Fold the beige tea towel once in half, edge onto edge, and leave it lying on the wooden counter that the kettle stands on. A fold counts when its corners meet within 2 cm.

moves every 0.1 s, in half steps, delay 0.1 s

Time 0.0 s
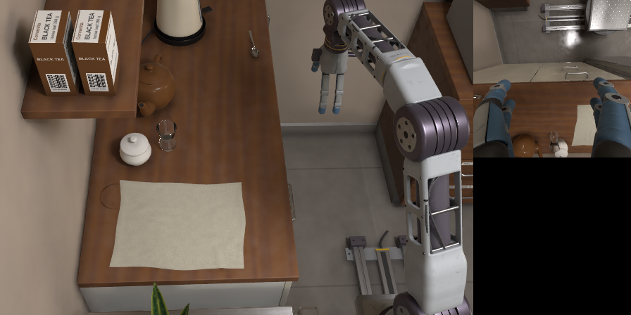C555 R568769505500600500505500400126t518426647i518574647m482574647r482426647e597698416

hold
R487502493500506500500t500504500i500496500m500496500r500504500
R466506482500514500500t500507500i500493500m500493500r500507500
R442512470500524500500t500510500i500490500m500490500r500510500
R423516460500530500500t500510500i500490500m500490500r500510500
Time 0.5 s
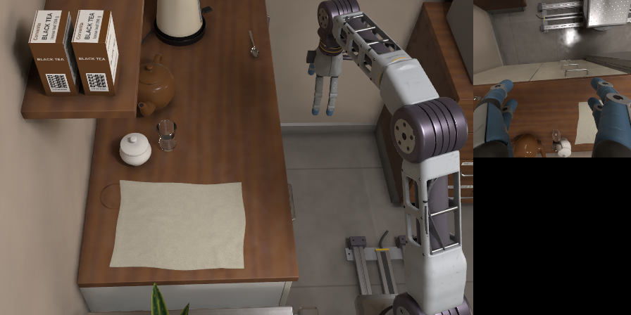C555 R563770502500600500498500400121t518431647i518568647m482568647r482432647e596698415

R414518455500534500500t500509500i500490500m500490500r500510500
R414518455500536500500t500507500i500489500m500489500r500511500
R414518455500536502500t500505500i500489500m500489500r500511500
R412520454500536502500t500505500i500489500m500489500r500511500
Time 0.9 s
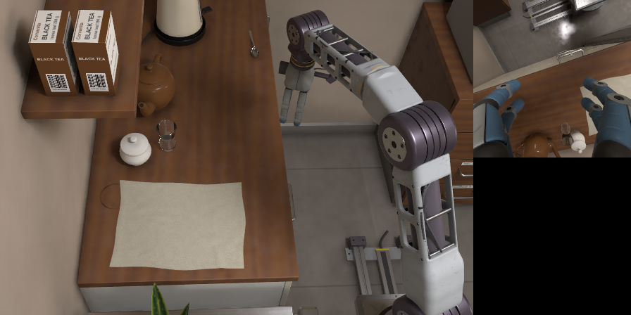C555 R546774493500600500472500404097t518443647i518556647m482556647r482444647e590697411

R414520453500536500500t500506500i500489500m500489500r500511500
R414522455500536500500t500507500i500489500m500489500r500511500
R414522455500534502500t500508500i500489500m500489500r500511500
R416522453500534502500t500509500i500489500m500489500r500511500
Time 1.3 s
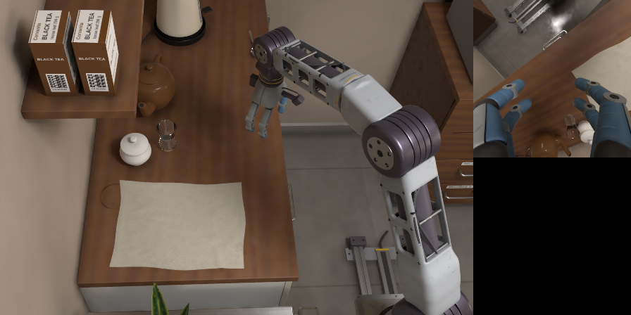C555 R527778483500600500447500415077t518450647i518543647m482543647r482457647e582698407

R416522453498536500500t500509500i500488500m500488500r500512500
R416522455498536500500t500509500i500488500m500488500r500512500
R416524455500536502500t500509500i500494500m500494500r500506500
R416524453500536502500t500509500i500495500m500495500r500505500
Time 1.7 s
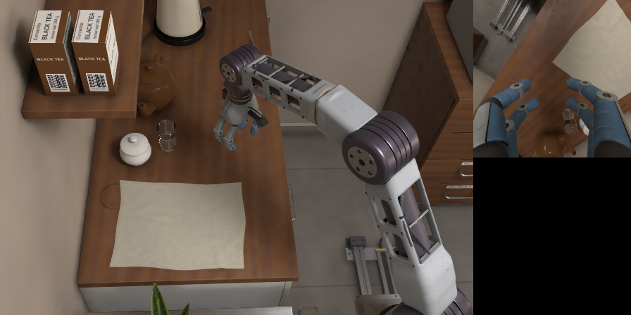C555 R509783473500600500427500432053t518461647i518530647m482530647r482470647e573701406

R416528453500536500500t500510500
R418528455500534500500t500504499i500493498m500493498r500507498
R418530455500534502500t500513496i500479493m500479493r500521493
R418530455500536502500t500502500i500500499m500500499r500500499
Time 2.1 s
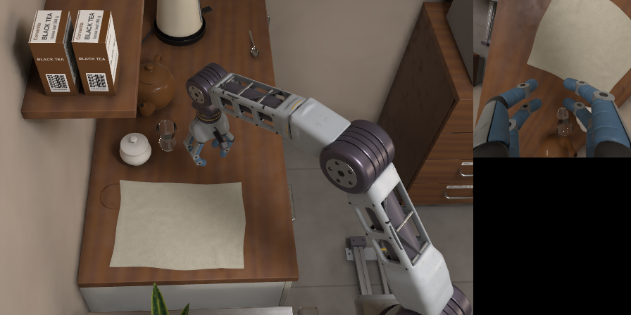C555 R491789462501600500412501453038t518470647i518524646m482524646r482476646e563706404

R418530453500536502500t500505499i500497499m500497499r500503499
R418532455500536500500t500498501i500511503m500511503r500489503
R419536457500536500500t500499501
R421538457500536502500i500506502m500506502r500494502
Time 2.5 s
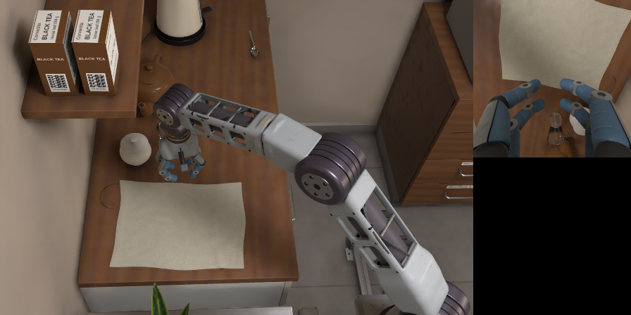C555 R473796453501600500402501479030t518475646i518522645m482522645r482478645e552713402

R421538457500528502500
R419542457500518502500
R417548459500510500500
R419548463
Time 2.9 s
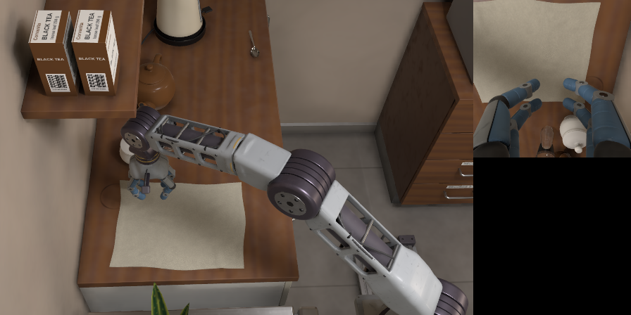C555 R456804443501600500400501497036t518474647i518526647m482526647r482474647e540724400

R424550468
R435546475500500502500
R446544484
R459536491
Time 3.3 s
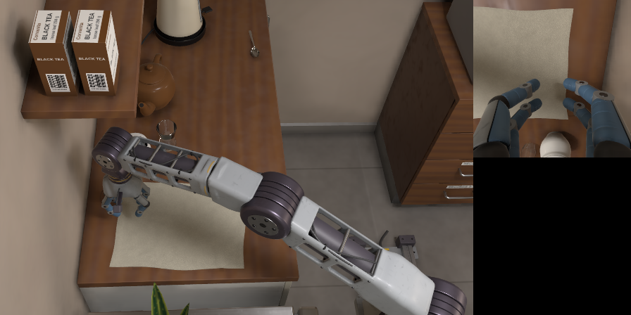C555 R441815437501600500400501499036t518474647i518526647m482526647r482474647e527742399

R473524497
R488510501
R498502500
hold
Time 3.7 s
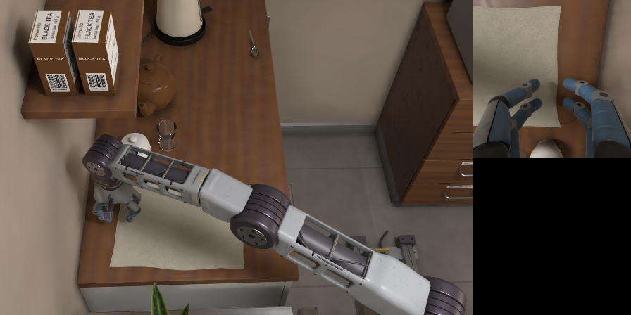C555 R436819436500600500400500498036t518474647i518526647m482526647r482474647e522754399

hold
R500518498
R502544496
R504550496
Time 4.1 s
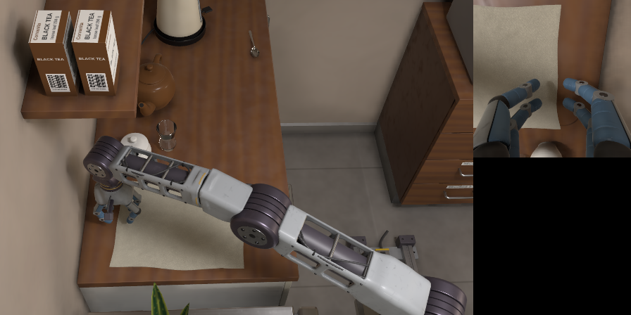C555 R436822436500600500400500498036t518474647i518526647m482526647r482474647e522754399

R502534498
R500518500
R500514500
R500514500
hold
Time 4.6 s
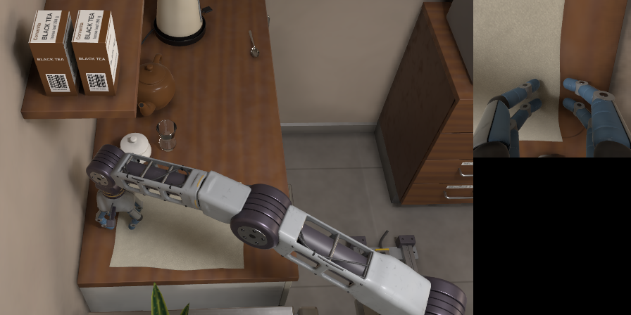C555 R436827435500600500400500498036t518474647i518526647m482526647r482474646e522754399

Rt500501500
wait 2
R502512500t500504500i500496500m500496500r500503500
R504508500t500505500i500495500m500495500r500505500
R506506501m500495500
R508506501t500505500i500495500m500495500r500504500
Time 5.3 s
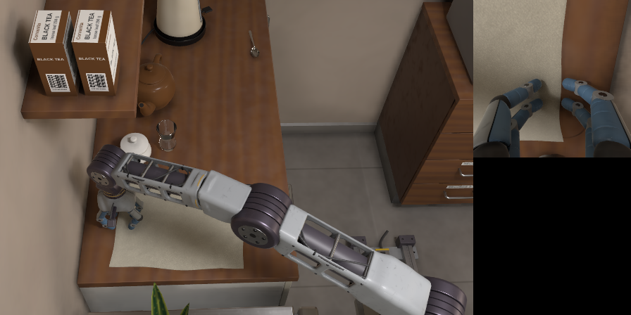C555 R437827435500600500400500498030t518477646i518523646m482523647r482477646e523753398

R508506501t500504500i500495500m500495500r500504500
R508506499t500504500i500495500m500495500r500504500
R508506499t500504500i500495500m500495500r500504500
R508506501t500504500i500495500m500495500r500504500
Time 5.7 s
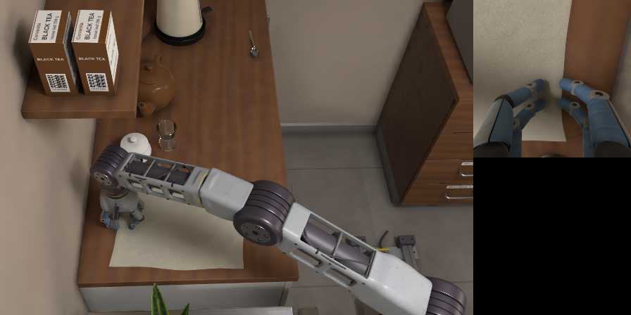C555 R438827435500600500400500498020t518482646i518518646m482518647r482482646e524750398

R508506501t500504501i500495500m500495500r500504501
R508506501t500503501i500495500m500495500
R508506501t500504501i500495500m500495500r500504501
R508506501t500504500i500495500m500495500r500504500
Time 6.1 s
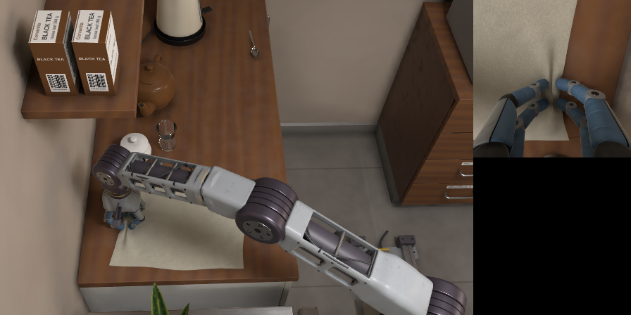C555 R440827435500600500400500498009t519488646i518513646m482512647r482487646e525747398

Rt500504500i500495500m500495500r500504500
Rt500504500i500495500m500495500r500504500
R502504500i500495500m500495500r500504500
Rt500504500i500495500m500494500r500505500
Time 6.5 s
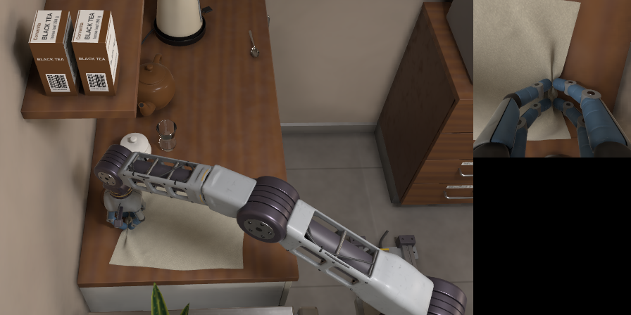C555 R441827435500600500400500498001t518492647i518509647m482508647r482491647e525746398

R506496501498500504500t500505500i500494499m500493499r500506500
R512484501500500514500t500506500i500493499m500492499
R522474502500500522500t500501499i500497499m500497498r500508499
R532468500499498526500t500510495i500485493m500484492r500515493
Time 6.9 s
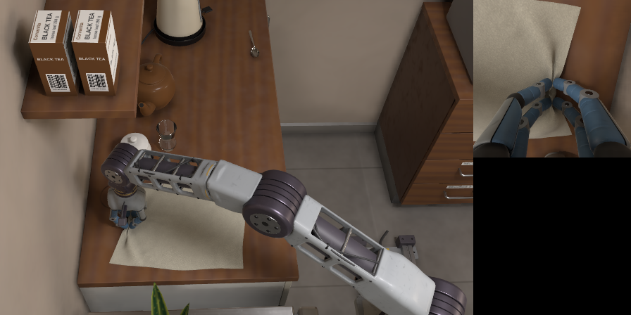C555 R442825435493600500400493498000t518493648i518509649m482507649r482492649e528740398

R542474499499498524500t500522488i500468482m500468481r500531482
R550476500498500522500t500532480i500457469m500455467r500542468
R540486501500500516500t500533478i500455466m500453464r500543466
Rt500532479
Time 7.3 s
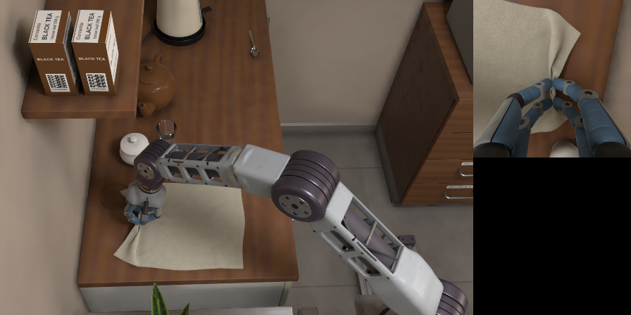C555 R451820435476597499403476498000t518494647i518508648m482507648r482494648e541721397

Rm500454465
R500500500i500456467
hold
hold
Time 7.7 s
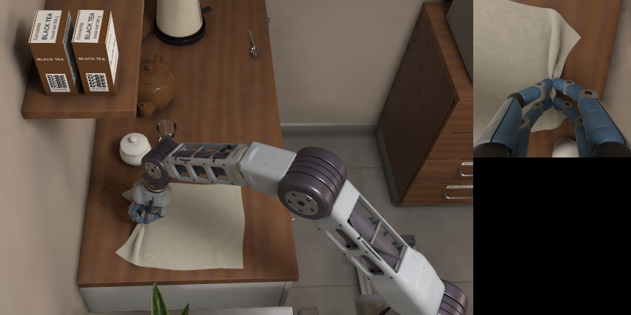C555 R452819436474597500403474498000t518495647i518508648m482507648r482494648e544718397

hold
Rt500528481r500543467
R514498500500500504500
R542492499499500512500
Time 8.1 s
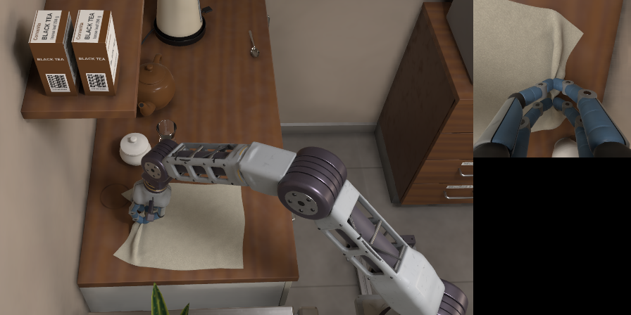C555 R452819436474597500403474498000t518497646i518506647m482507648r482494648e544718397

R570488500498500518500
R589490500498500522500
R597494501500500520500
R601496503500500518500
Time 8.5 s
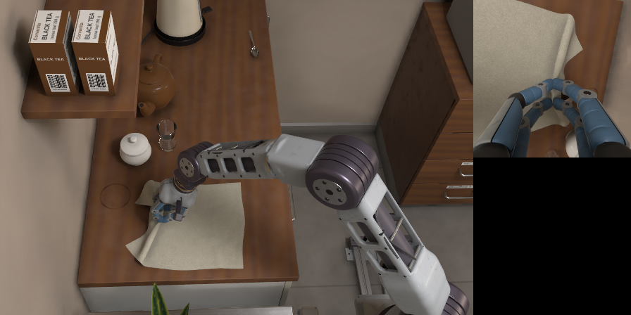C555 R468817436461592499408461498000t518497646i518506647m482507648r482494648e555707396

R601500503500500516500
R599502503499500512500
R589508500499500508500
R579516501
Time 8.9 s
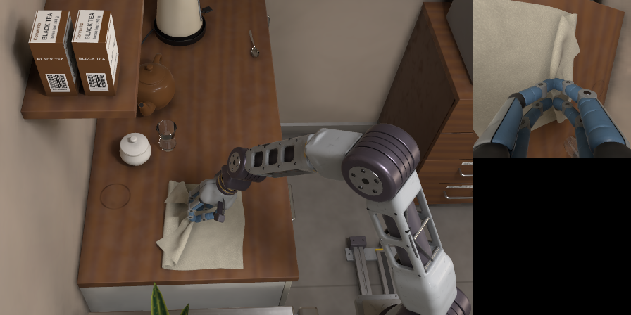C555 R489817436451587499413451499000t518497646i518506647m482507648r482494648e570697394

R566518501
R552518500
R538516500
R526514501
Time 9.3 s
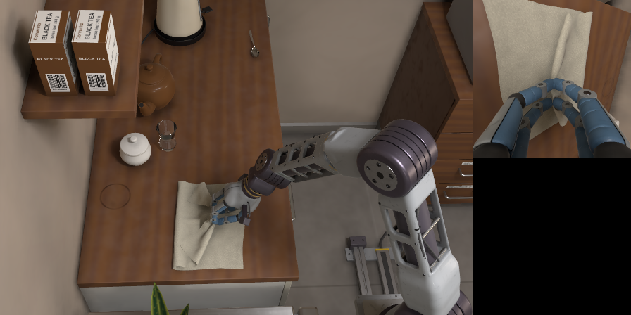C555 R502821436450587499413450499000t518497646i518506647m482507648r482494648e577694395

R516508500
R508504499
hold
hold
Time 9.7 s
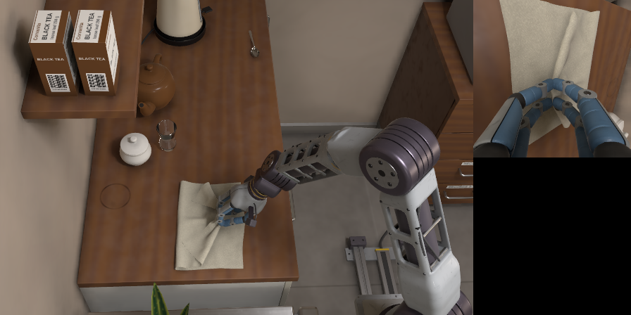C555 R505822436450587499413450499000t518497646i518506647m482507648r482494648e578694396

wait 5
R506500501
R512500501
R514500500
R510500501
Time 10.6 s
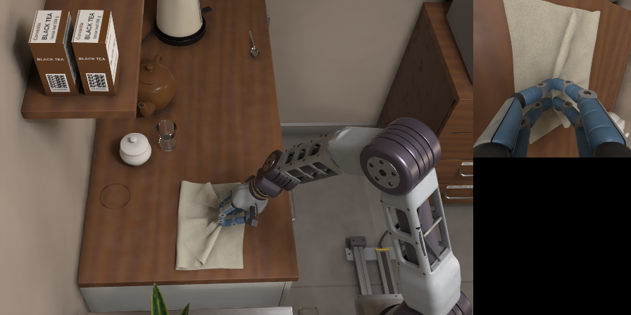C555 R506822437450587499413450499000t518497646i518506647m482507648r482494648e579694396

hold
R502500500
hold
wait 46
R496486502502496498500t500527482i500459469m500455466r500542468
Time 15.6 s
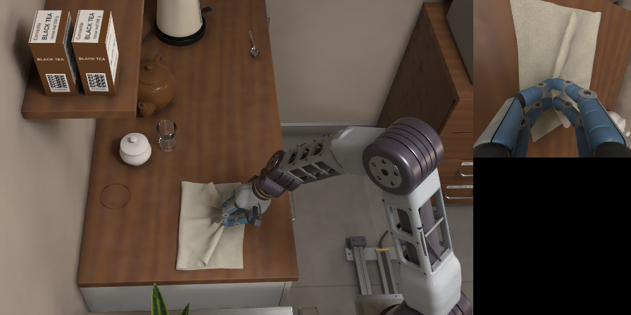C555 R508822437450587499413450499000t518497646i518506647m482507648r482494648e579693396

R491472505501492494500t500517488i500470480m500467478r500530479
R477466515502486486500t500499497i500493494m500491493r500507493
R466468524505482477500t500487501i500509499m500508498r500491499
R455474533507480473500t500487501i500511500m500511499r500489499
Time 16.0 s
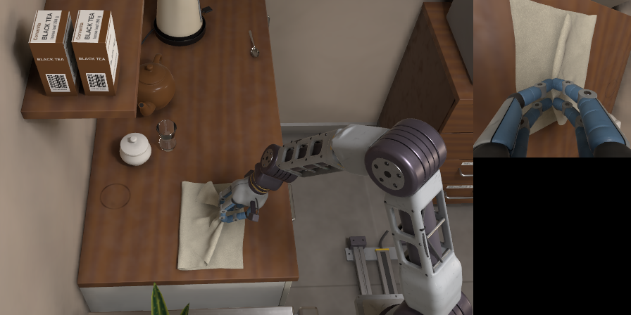C555 R505818438455589497411455493000t518496646i518506647m482507648r482493647e580693394

R446480538507478473500m500512500r500489501
R443494545509478473500m500507501r500494501
R441502545509478473500t500499500m500502500r500499500
R440512541507478473500m500499500r500501500
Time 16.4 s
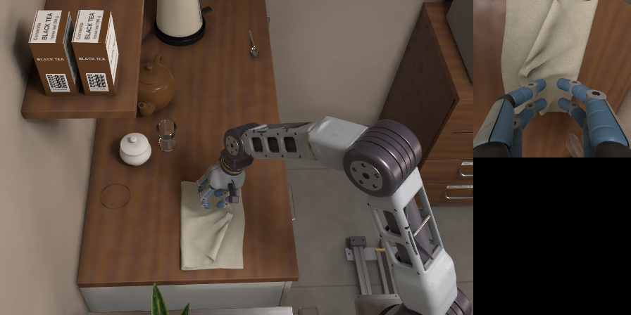C555 R495814446474597497406474476017t518483647i518516647m482518646r482482647e570699398

R446520538507478475500
R457528531507480477500
R466532522506482479500
R477534513504486483500
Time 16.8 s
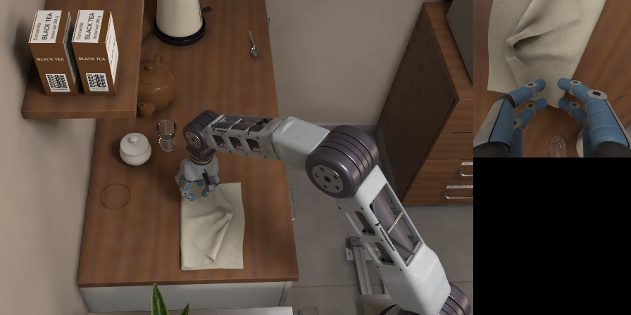C555 R484818454493600499409494460018t518483647i518517647m482517646r482483647e555711404

R487536508505490487500
R494530505503494494500
R498522500
R500516500
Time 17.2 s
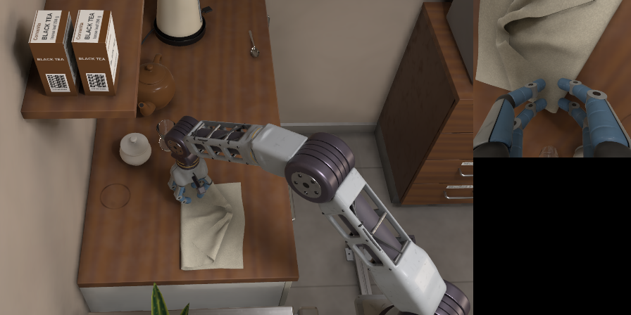C555 R481825456503600501412504453018t518483647i518517647m482517646r482483647e548720407

R500516500
hold
Ri500501500
hold
hold
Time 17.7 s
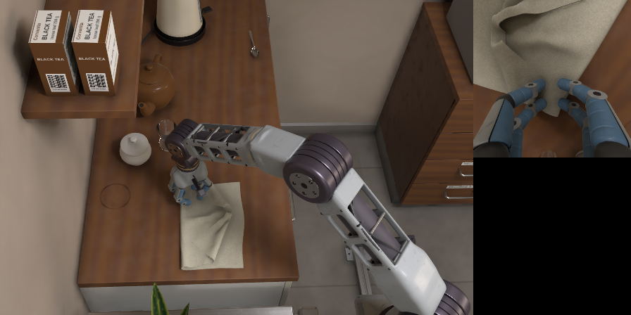C555 R481827456503600502412503453018t518483647i518517646m482517646r482483647e548720407

R506506501t500496500i500505500m500505500r500496500
R511506505498500502500t500491500i500510500m500509500r500493500
R515506506t500486500i500514500m500514500r500489500
R515504506t500483500i500518500m500517500r500486500
R513504507t500481500i500520500m500520500r500483500
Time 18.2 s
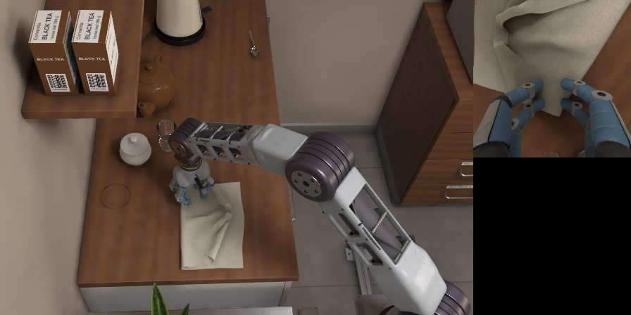C555 R483827457502600501412502452031t518477646i518523646m482523646r482478646e549720408

R513504507t500481499i500522500m500522500r500480500
R513504507t500482498i500523499m500523499r500478499
R513504507t500492500i500522498m500522498r500481499
R513504507500500500500t500497501i500520498m500520498r500491500
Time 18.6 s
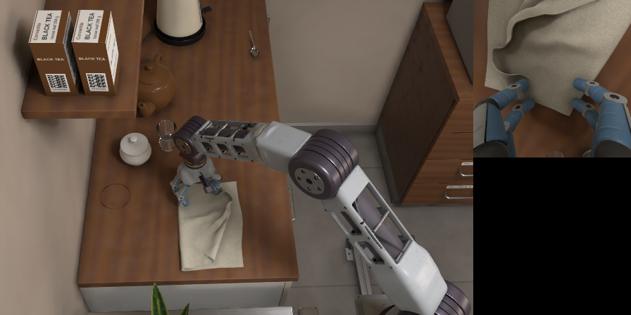C555 R485827459502600501412502452075t518454645i518544646m482544646r482458646e550719408

R513504507t500497502i500518498m500518498r500495501
R513502507t500493501i500516498m500515498r500496501
R513502507t500488500i500514498m500504501r500493500
R515502506t500484499i500502502m500498503r500490500
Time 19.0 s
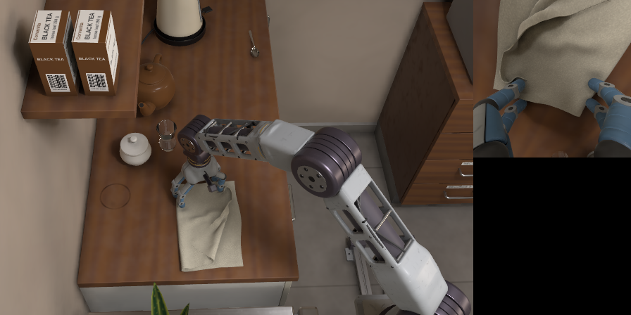C555 R488827460502600501412502452102t518449647i518566644m482567644r482447647e552718409

R515502506t500482498i500501503m500498503r500489500
R513502507t500482497i500501503m500502502r500488500
R511502507t500488498i500506502m500506501r500489500
R511502507t500493500i500505501m500506501r500492500
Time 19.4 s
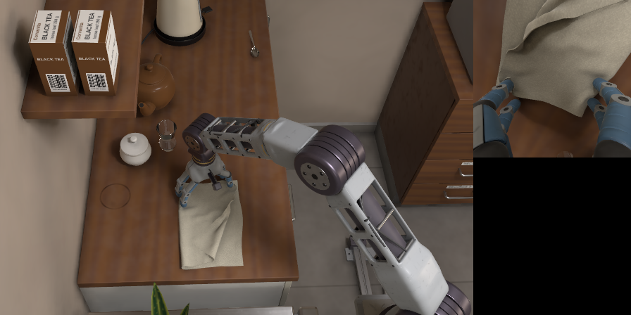C555 R491828461501600501412502452126t518429645i518573645m482569645r482434647e553717410

R513500507t500500502m500505501
R515494506t500503502i500499501
R517486508i500497502m500500501
R521480512t500502501i500496501m500498501
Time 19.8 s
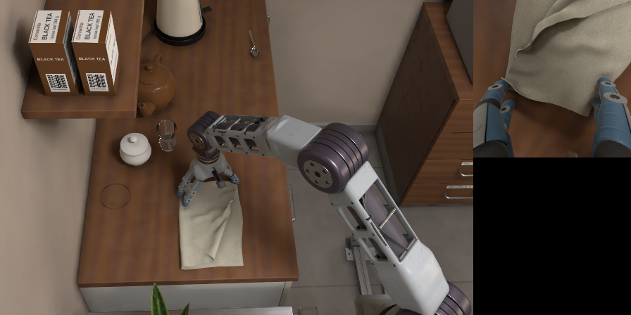C555 R494827463501600501412501452126t518424646i518579646m482577646r482426647e555716410

R524478513m500497500
R515486508i500497500
hold
hold
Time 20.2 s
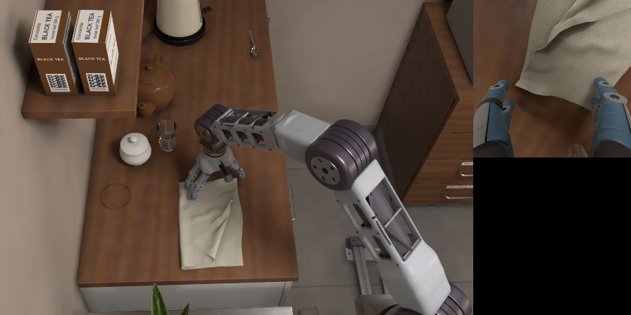C555 R498823465501600501412502452126t518426647i518574647m482574647r482426647e558713410

hold
R500490496500502500500t500503500i500498500m500497500r500503500
R497482492500506500500t500507500i500494500m500494500r500506500
R494478487500514500500t500510500i500491500m500491500r500509500
R492482481500522500500t500510500i500490500m500490500r500510500
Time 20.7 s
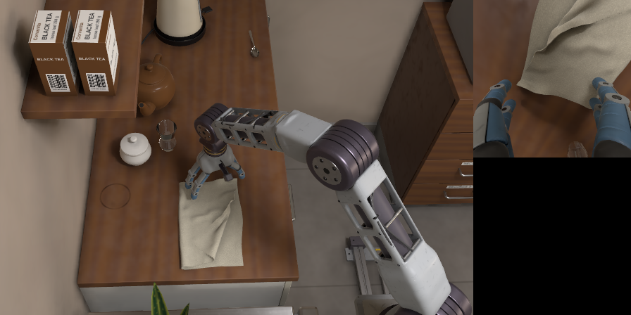C555 R497821464501600501411502454126t518429647i518571647m482571647r482429647e558712409

R491482473500524500500t500509500i500490500m500489500r500511500
R488484465500526500500t500507500i500490500m500489500r500511500
R486486461500526500500t500505500i500490500m500489500r500511500
R483490458498526500500t500505500i500490500m500489500r500511500
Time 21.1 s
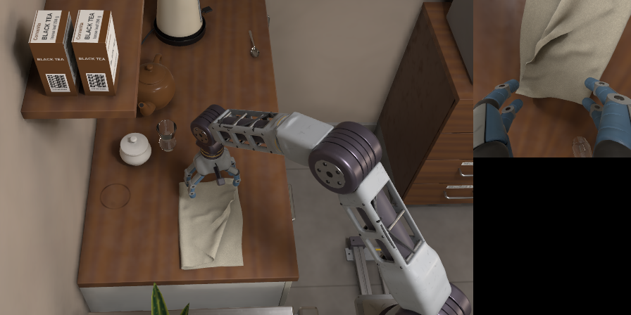C555 R495817459502600501404502470102t518441647i518559647m482558647r482442647e559710406

R481492454498524500500t500506500i500490500m500488500r500511500
R482492450500524500500t500507500i500490500m500488500r500511500
R480494448500526498500t500508500i500489500m500488500r500511500
R480496448500526498500t500508500i500489500m500489500r500512500
